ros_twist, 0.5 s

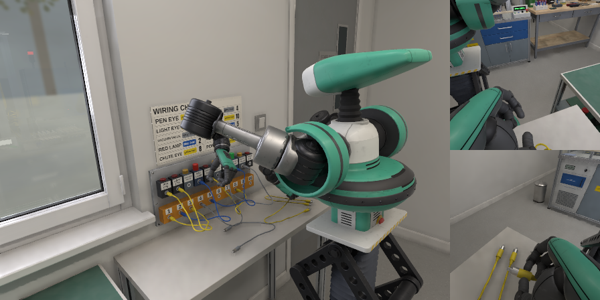R 403 -253 63, 22 -49 -85, -95 -32 -6, 2, tips 18 34 106, 19 58 108, 7 44 64, -10 43 57, -22 42 52. L 373 251 279, 7 53 -84, 100 1 9, 13, tips 18 -27 106, 17 -67 107, 7 -43 74, -10 -40 66, -21 -39 59. Base. Camera -371 810 666, 74 -61 -27, -65 -76 -5

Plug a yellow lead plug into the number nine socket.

right_twist: {linear: {x: 0.039, y: 0.020, z: 0.024}, angular: {x: 0.06, y: -0.05, z: 0.49}}
right_gripper: {position: 0.000}
right_thumb: {thumb_x: 0.000, thumb_y: 0.000, thumb_z: 0.000}
right_index: {index_x: 0.000, index_y: 0.000, index_z: 0.000}
right_middle: {middle_x: 0.000, middle_y: 0.000, middle_z: 0.000}
right_ring: {ring_x: 0.000, ring_y: 0.000, ring_z: 0.000}
right_little: {little_x: 0.000, little_y: 0.000, little_z: 0.000}
left_twist: {linear: {x: 0.000, y: 0.000, z: 0.000}, angular: {x: 0.00, y: 0.00, z: 0.00}}
left_gripper: {position: 0.013}
left_thumb: {thumb_x: 0.000, thumb_y: 0.000, thumb_z: 0.000}
left_index: {index_x: 0.000, index_y: 0.000, index_z: 0.000}
left_middle: {middle_x: 0.000, middle_y: 0.000, middle_z: 0.000}
left_ring: {ring_x: 0.000, ring_y: 0.000, ring_z: 0.000}
left_little: {little_x: 0.000, little_y: 0.000, little_z: 0.000}
cmd_vel: {linear: {x: 0.000, y: 0.000}, angular: {z: 0.000}}
